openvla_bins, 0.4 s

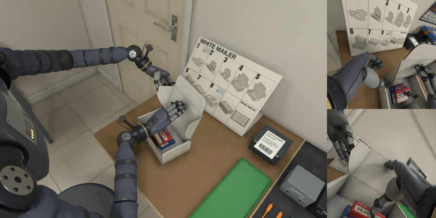R 39 35 852, 66 6 75, 49 -78 -38, 96, tips 13 -31 110, 21 120 116, 4 121 116, -12 121 113, -28 117 92. L 12 -78 926, 26 96 -12, -82 15 -55, 38, tips 15 -22 124, 21 -74 125, 4 -75 125, -13 -75 122, -27 -77 109. Base. Camera 1569, 1 -67 -75

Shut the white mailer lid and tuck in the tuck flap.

128 128 128 128 128 128 255 127 129 128 128 128 128 128 128 128 128 128 128 128 128 128 137 152 102 128 128 128 81 128 120 127 128 132 128 128 130 128 128 132 128 128 132 128 128 128 128
